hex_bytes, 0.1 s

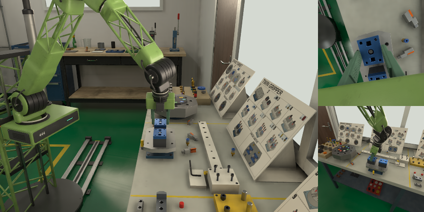R 7 429 942, 1 96 27, 100 0 -2, 50. Camera 535, 0 35 94, 100 0 0

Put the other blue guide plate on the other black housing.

80080080080080080060B
